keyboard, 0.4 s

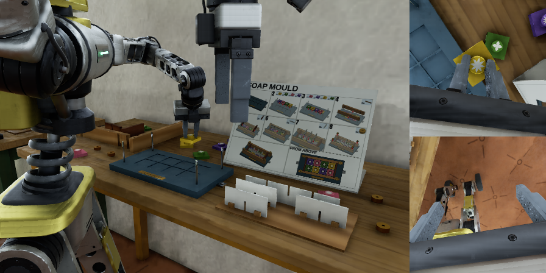R 34 79 421, 0 100 0, 11 0 -99, 110. L -47 290 1004, -7 92 38, 98 -1 19, 24. Base. Camera 1233, 0 29 96, 100 0 0

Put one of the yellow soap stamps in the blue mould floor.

L> d25 f10 s87 x23
